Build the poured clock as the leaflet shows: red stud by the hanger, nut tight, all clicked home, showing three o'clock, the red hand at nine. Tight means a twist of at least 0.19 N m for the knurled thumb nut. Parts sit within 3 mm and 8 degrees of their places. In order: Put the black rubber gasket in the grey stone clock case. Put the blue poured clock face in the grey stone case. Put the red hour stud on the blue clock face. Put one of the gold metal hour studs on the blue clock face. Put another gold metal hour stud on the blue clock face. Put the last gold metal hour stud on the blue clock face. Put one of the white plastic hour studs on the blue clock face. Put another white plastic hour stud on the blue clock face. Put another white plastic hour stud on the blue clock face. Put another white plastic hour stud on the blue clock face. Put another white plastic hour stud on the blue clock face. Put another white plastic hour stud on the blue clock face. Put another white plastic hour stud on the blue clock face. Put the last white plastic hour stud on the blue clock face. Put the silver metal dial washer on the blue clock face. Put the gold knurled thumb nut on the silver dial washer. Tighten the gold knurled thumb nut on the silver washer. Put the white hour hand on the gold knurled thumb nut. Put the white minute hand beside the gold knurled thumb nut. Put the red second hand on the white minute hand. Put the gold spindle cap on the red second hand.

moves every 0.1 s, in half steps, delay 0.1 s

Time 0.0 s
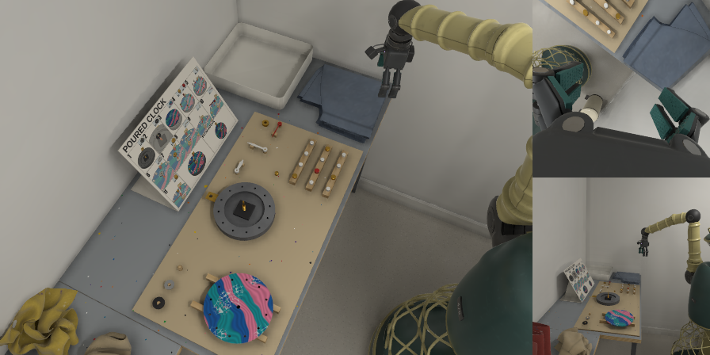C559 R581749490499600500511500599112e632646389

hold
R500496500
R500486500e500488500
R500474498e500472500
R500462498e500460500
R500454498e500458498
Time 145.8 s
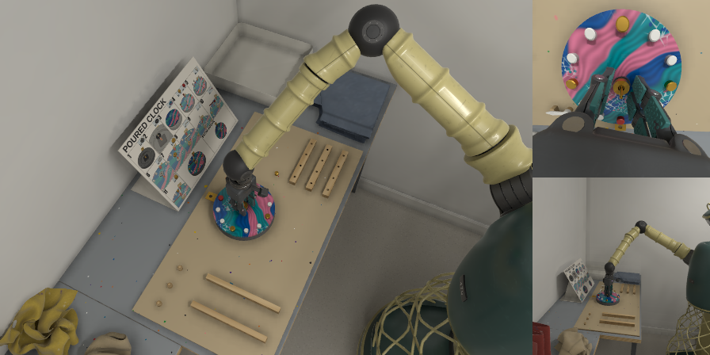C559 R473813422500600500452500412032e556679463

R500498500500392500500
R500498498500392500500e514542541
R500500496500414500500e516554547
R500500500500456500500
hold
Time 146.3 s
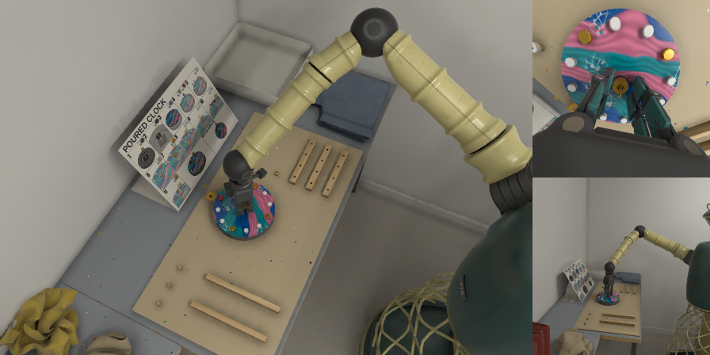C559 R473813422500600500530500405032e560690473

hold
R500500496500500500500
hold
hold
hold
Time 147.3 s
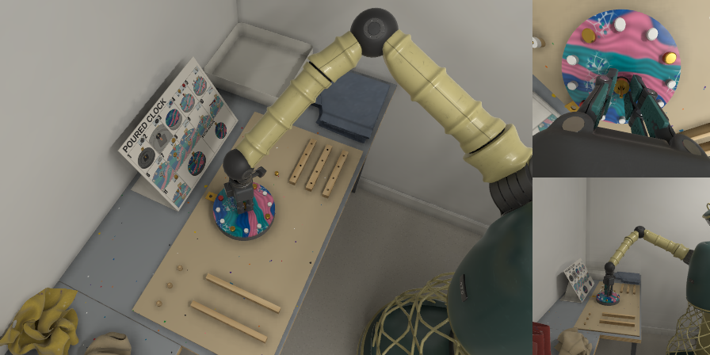C559 R474813422500600500530500405022e560690474

R500500498500542500500e498492494
R500500498500582500500
R500500498500604500500e491474478
R500500498500608500500
R500500498500608500500e490468469
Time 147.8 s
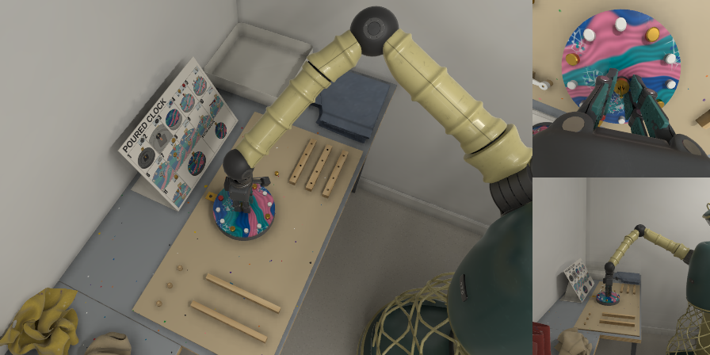C559 R473813422500600499452499413022e558685469

R500500498502608500500
R500500498502610500500e488466461
R500500498502614500500
R500500498500614500500
R500500498500614500500e483462449
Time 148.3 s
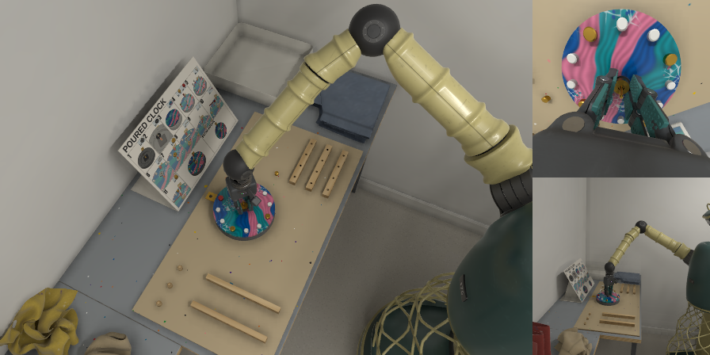C559 R473813422500600500401500487022e555675458

R500502498502614500500
R500502498502614500500
R500500498500614500500
R500500498500614500500e483470435
R500500498502614498500
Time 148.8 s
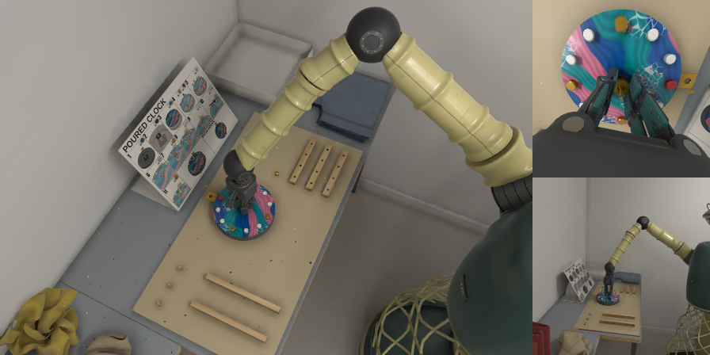C559 R473813421500600500450500586021e550665442

R500500500502614498500
R500500500502614500500
R502500500502614500500e482480425
R502500500502614500500
R502500500502614500500
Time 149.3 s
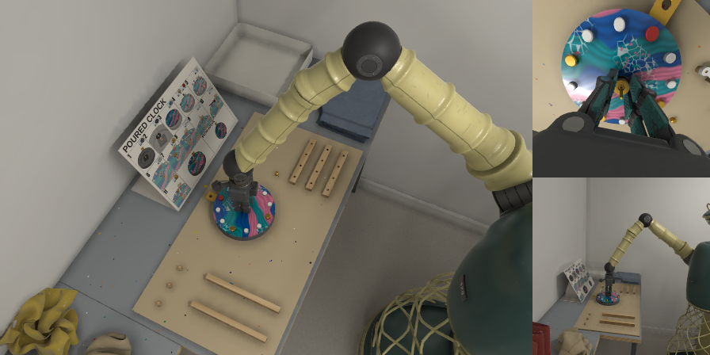C559 R473813421500600499542501591021e546660423

R500502500502614500500
R500502500502614498500e484496423
R500502500502614498500
R502500500502614500500
R502500500502614500500
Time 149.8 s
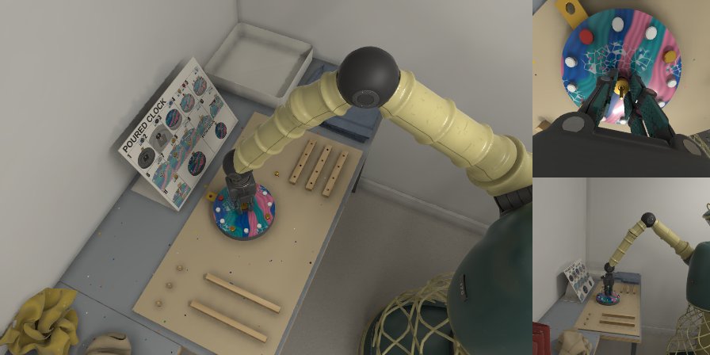C559 R473814421500600499600500496021e542658403

R502500500502614498500e486510421
R500500500502614498500
R502500500504614500500
R500500500504614500500
R500500500502614500500e488526423
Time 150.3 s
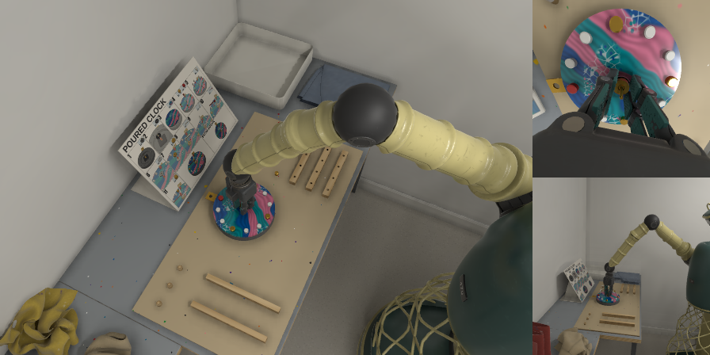C559 R473814421500600499545499411021e538662382

R500500500502614500500
R500500502502614500500
R500500502502614500500
R500500500504612500500
R500500500504584498500
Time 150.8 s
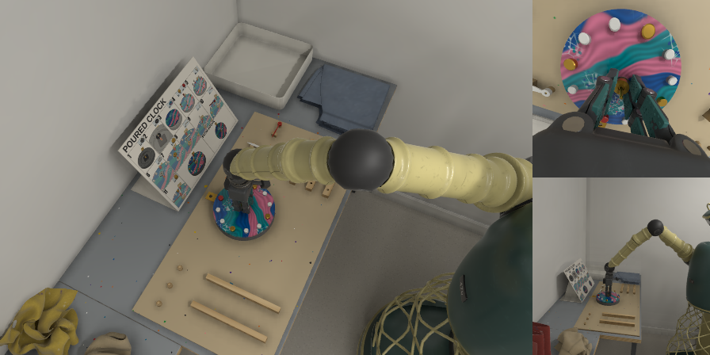C559 R473814421500600499446499416021e536671363

R500500500502538500500
hold
R500500502500500500500
hold
R500500500500500500514
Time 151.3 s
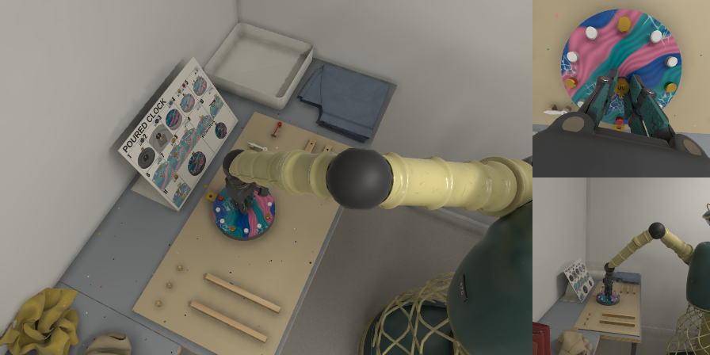C559 R473814421500600500438500421021e536673359

R500500500500500500510
hold
hold
hold
R502500500500468500500
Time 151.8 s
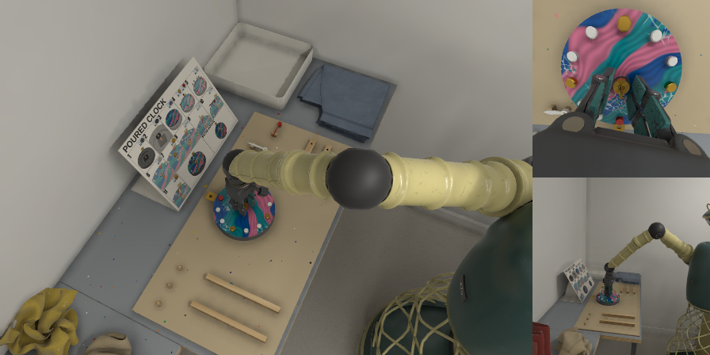C559 R473814421500600500438500421031e536673359

R502500500500422500500
R502500500500392500500
R500498500500382500500
R500498500498380498500e510464581
R500498500498382498500
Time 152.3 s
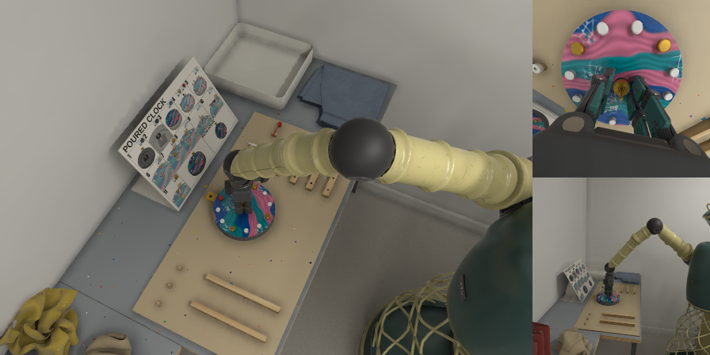C559 R473814421500600500537500407031e537665375

R500500500498382500500
R500500500498382500500
R500498498500382500500
R500498498500382500500
R500500498498382498500e514490585
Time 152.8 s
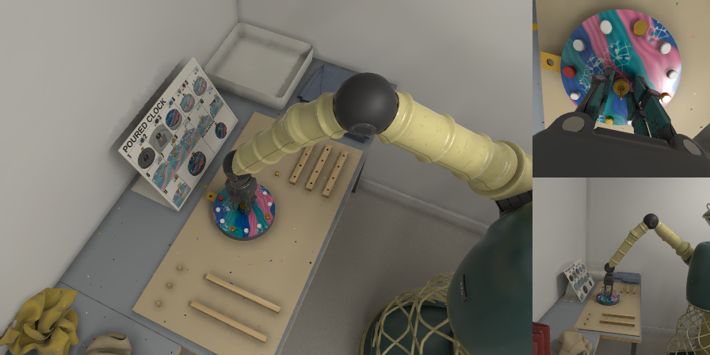C559 R473814421500600500598500481031e541659395

R500500500498382498500
R500500502498382500500
R502500500498382500500
R500498498500384500500
R500498498500384500500
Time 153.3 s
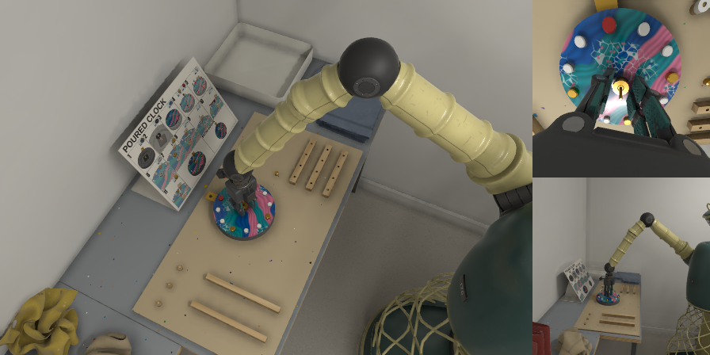C559 R473814421500600500553500585031e544659417

R500500498500382500500e518514583
R500500500498382500500
R500500500498382498500
R500500500500382500500
R500500498500382500500
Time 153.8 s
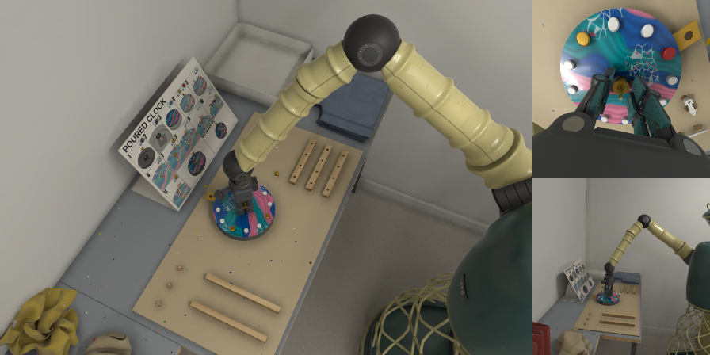C559 R473814422500600500457500590031e549664438

R500498498500384500500
R500498498500384500500
R502500498498382500500e520542571
R502502498498382500500
R500500500500386500500
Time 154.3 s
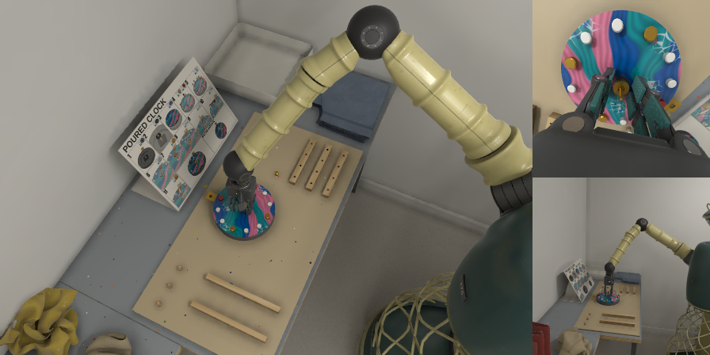C559 R473814422500600500400500492031e554674456

R500498500500388500500e513540551
R500498498500388500500
R500500498500388500500e514540543
R500502498500390500500
R500500500500392500500
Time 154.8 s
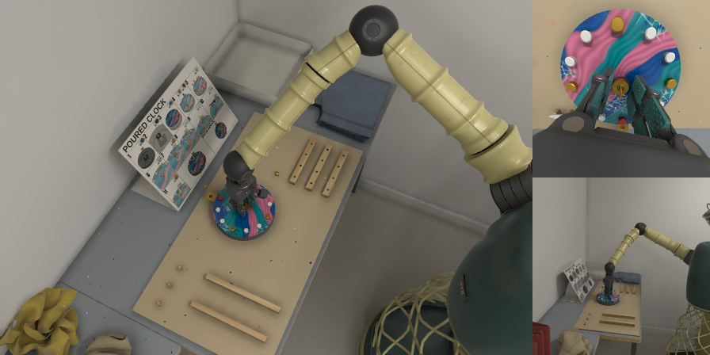C559 R473814422500600500447500415031e558684468

R500498498500396500500e515558549
R500498496500402500500e524586567
R500502502498436500500
R500502502498476500500
R500498496500496500500
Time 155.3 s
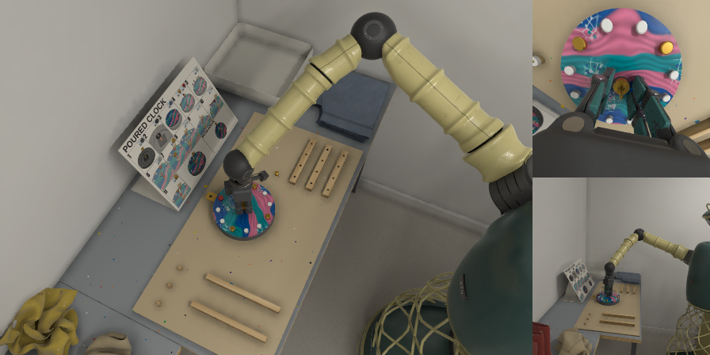C559 R473814422500600499513499401031e561697478

hold
R500498498500500500481
R500500502
hold
hold
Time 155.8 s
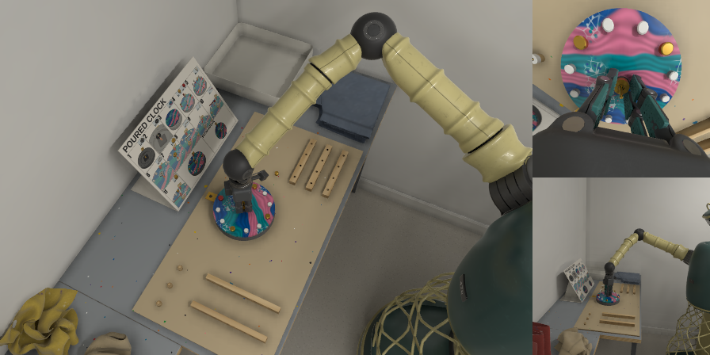C559 R474814422500600500513499401021e561697478

R500498498500506500500
R500498498500540500500e498498498
R500500496500578500500e489466475
R500500496500600500500e477424441
R500500496502608500500
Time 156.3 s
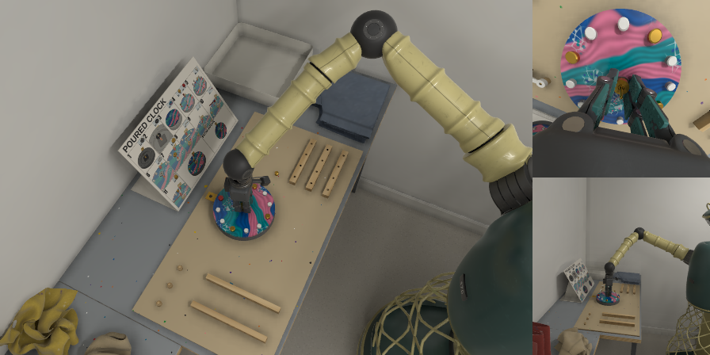C559 R474814422500600499465499406021e559689472

R500500496502608500500
R500500498500608500500
R500500498500610500500
R500500498502612500500
R500500498502614500500e485462451
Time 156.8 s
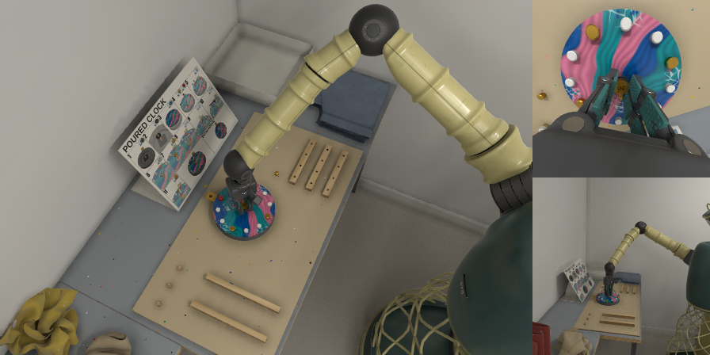C559 R473814422500600500400500492021e555677460

R500500498500614500500
R500500498500614500500
R500500498500614500500
R500500498502614498500
R500500498502614498500e480468429
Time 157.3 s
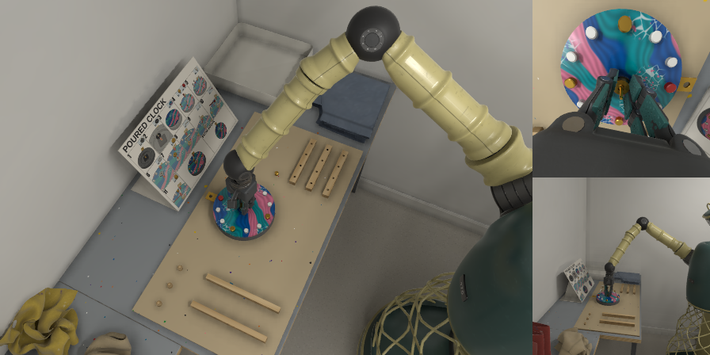C559 R473814422500600499436500577021e551667445

R500500498502614500500
R500500498502614500500
R500500498502612500500
R500500498502612500500e482482425
R500500498502614500500
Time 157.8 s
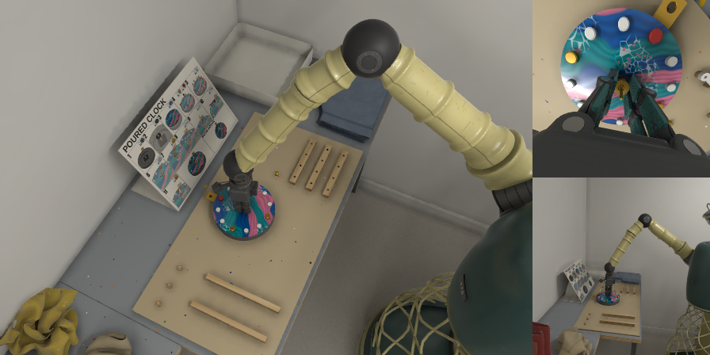C559 R473814421500600499546501589021e546660426

R500500498502614498500
R500500498502614498500
R500500498502614500500
R500500500502612500500e486500425
R500500500502612500500
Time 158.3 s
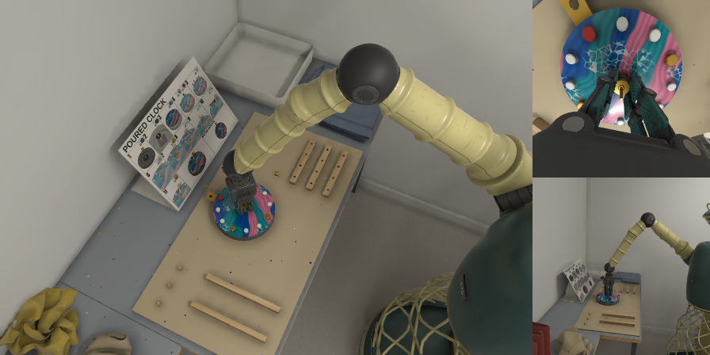C559 R473814421500600499599500514021e542659405

R500500500502608500500e488506433
R500500498502600500500e489506443
R500500498502594500500
R500500500502600500500
R500500500502608500500
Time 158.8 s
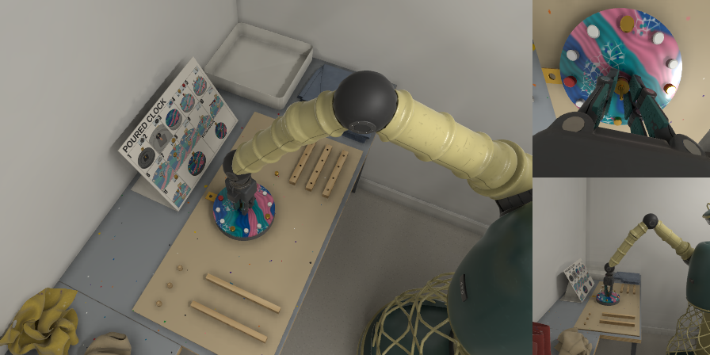C559 R473814421500600499568499427021e539661389

R500500500502612500500e488524423
R500500500502614500500
R500500500504614500500
R500500500504606498500e490532427
R500500498502566500500
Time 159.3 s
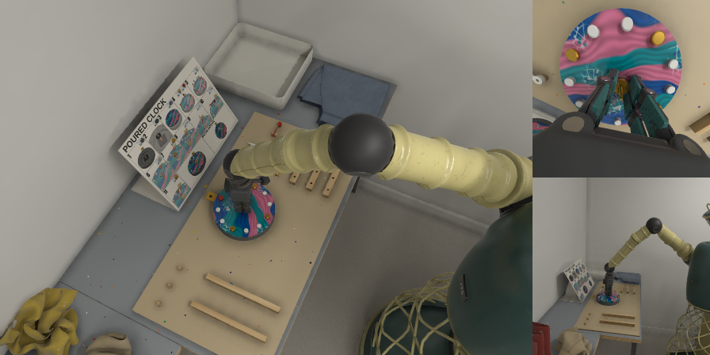C559 R473814421500600499471499404021e536667370

R500500500502524500500
R500500500
hold
R500500500500498500515
R500500500500498500510
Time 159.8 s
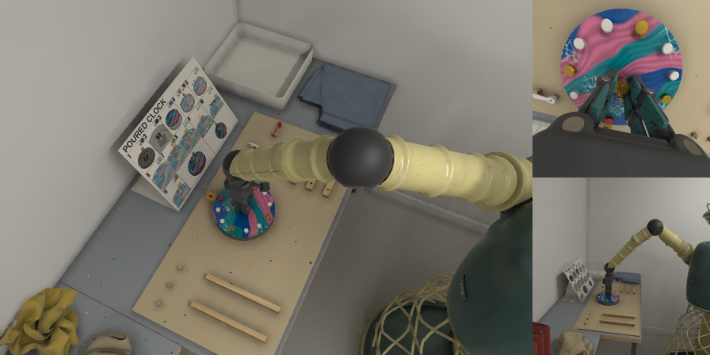C559 R473814421500600500461500408023e536668368

hold
hold
R500500500500492500500
R500500500500454500500
R500500500500412500500
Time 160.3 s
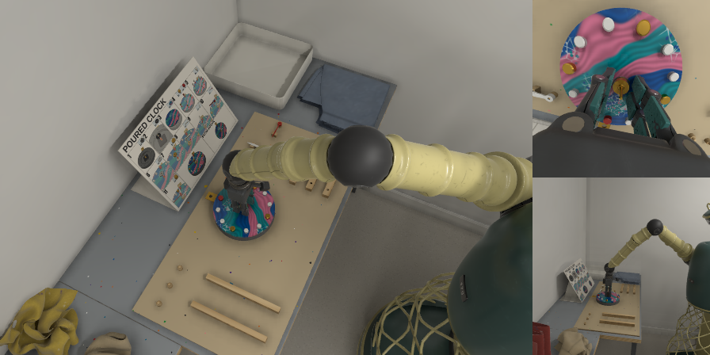C559 R473814421500600500475500403031e536667370

R502498500498392500500
R502498500498388500500
R500498498500388500500
R500500498500388498500
R500498498500388498500
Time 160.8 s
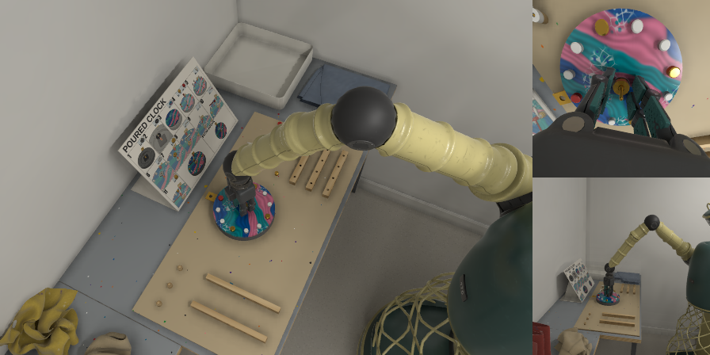C559 R473814421500600500577500437031e539661388

R500500500498388500500
R500500500498388500500
R502500500498388498500e514496581
R500500498498388498500
R500498500498388500500
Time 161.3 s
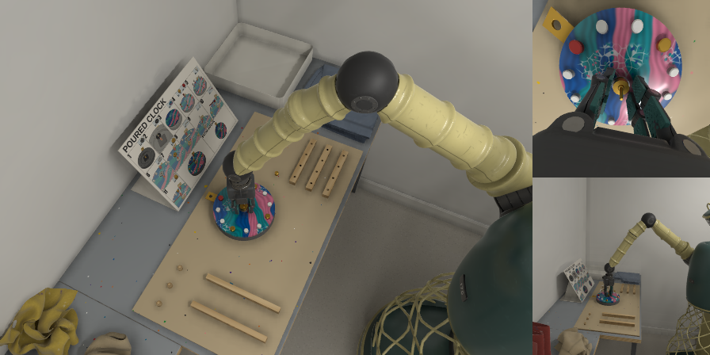C559 R473814421501600500597499526031e542659408

R500498500500388500500
R500498498500390500500
R500500498498390500500e516512579
R500500500498388500500
R500500500500388500500e518522579
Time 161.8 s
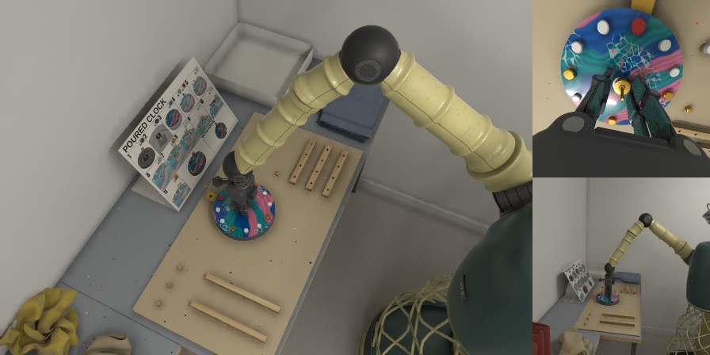C559 R473814421500600500526500597031e547661428

R502500498500388500500
R502500498500390500500
R500500500500390500500
R500500500498388498500
R500498498498388498500
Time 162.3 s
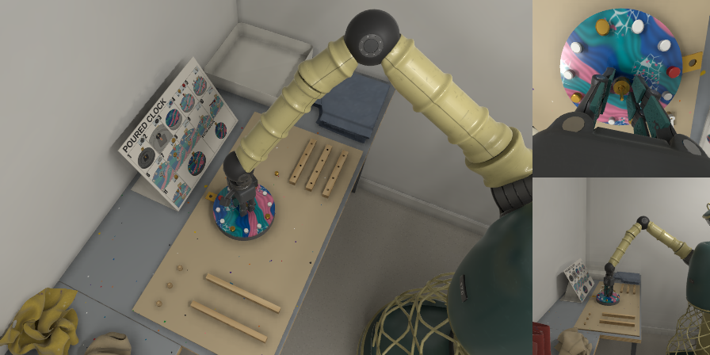C559 R473814421500600500429500571031e551669447

R500500498500388500500e517538563
R500500498500388502500
R500500500498388500500
R500500500500388500500
R500500500500390500500e516540547
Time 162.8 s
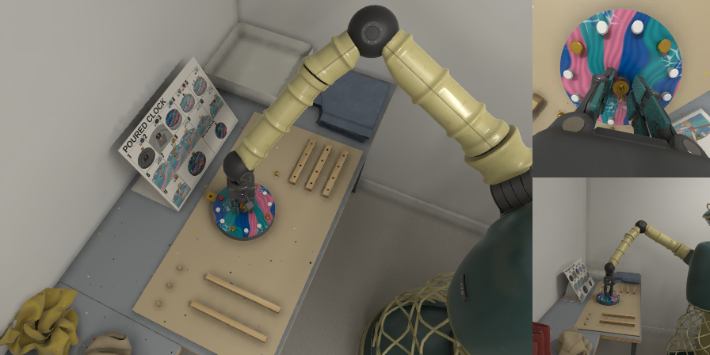C559 R473814422500600500407500464031e555678462

R502500498500390500500
R500498500500390500500
R500498498500396500500e510532531
R500500498500432500500
hold
